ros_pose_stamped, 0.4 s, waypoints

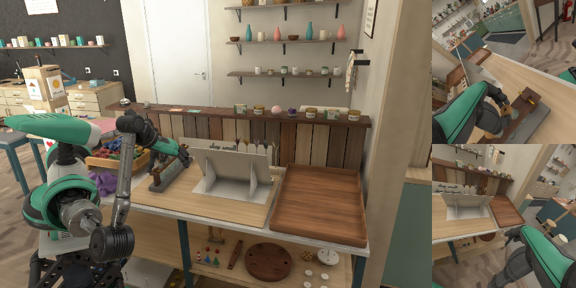R 362 -343 474, -1 26 -97, 100 0 -1, 96, tips 15 -12 123, 21 106 124, 4 106 125, -13 107 122, -28 104 102. L 494 326 173, -9 -4 -99, -43 91 0, 18, tips 13 -30 124, 24 -62 126, 6 -63 125, -10 -43 56, -22 -41 51. Base. Camera 144 -1214 924, 38 83 -40, 90 -44 -5
right_pose: {position: {x: 0.3616, y: -0.3428, z: 0.4743}, orientation: {x: -0.700, y: -0.702, z: -0.089, w: 0.096}}
right_gripper: {position: 0.0960}
right_thumb: {thumb_x: 0.0150, thumb_y: -0.0120, thumb_z: 0.1231}
right_index: {index_x: 0.0211, index_y: 0.1057, index_z: 0.1242}
right_middle: {middle_x: 0.0040, middle_y: 0.1062, middle_z: 0.1253}
right_ring: {ring_x: -0.0125, ring_y: 0.1067, ring_z: 0.1216}
right_little: {little_x: -0.0281, little_y: 0.1044, little_z: 0.1022}
left_pose: {position: {x: 0.4944, y: 0.3264, z: 0.1729}, orientation: {x: 0.218, y: -0.975, z: 0.011, w: 0.051}}
left_gripper: {position: 0.0175}
left_thumb: {thumb_x: 0.0135, thumb_y: -0.0301, thumb_z: 0.1238}
left_index: {index_x: 0.0235, index_y: -0.0623, index_z: 0.1256}
left_middle: {middle_x: 0.0057, middle_y: -0.0630, middle_z: 0.1250}
left_ring: {ring_x: -0.0102, ring_y: -0.0431, ring_z: 0.0556}
left_little: {little_x: -0.0221, little_y: -0.0415, little_z: 0.0506}
base: {forward: 0.0000, left: 0.0000, turn_left: 0.000}

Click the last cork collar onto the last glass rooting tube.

right_pose: {position: {x: 0.3615, y: -0.3427, z: 0.4744}, orientation: {x: -0.700, y: -0.702, z: -0.090, w: 0.096}}
right_thumb: {thumb_x: 0.0149, thumb_y: -0.0119, thumb_z: 0.1231}
right_index: {index_x: 0.0211, index_y: 0.1056, index_z: 0.1242}
right_middle: {middle_x: 0.0039, middle_y: 0.1062, middle_z: 0.1253}
right_ring: {ring_x: -0.0126, ring_y: 0.1067, ring_z: 0.1216}
left_pose: {position: {x: 0.4902, y: 0.3247, z: 0.1673}, orientation: {x: 0.218, y: -0.976, z: -0.001, w: -0.009}}
left_gripper: {position: 0.0029}
left_thumb: {thumb_x: 0.0154, thumb_y: -0.0371, thumb_z: 0.1228}
left_index: {index_x: 0.0225, index_y: -0.0556, index_z: 0.1236}
left_middle: {middle_x: 0.0057, middle_y: -0.0606, middle_z: 0.1236}
left_ring: {ring_x: -0.0107, ring_y: -0.0426, ring_z: 0.0560}
left_little: {little_x: -0.0217, little_y: -0.0415, little_z: 0.0505}
